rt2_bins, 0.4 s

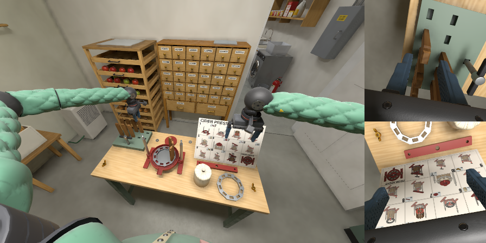R 568 -189 353, 0 0 -100, 0 100 0, 110. L 788 477 191, 0 0 -100, -100 2 0, 36. Camera 147 16 799, 73 13 -67, 17 -99 0

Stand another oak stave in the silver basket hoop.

0 128 128 128 128 128 128 0 128 127 108 128 128 128 172
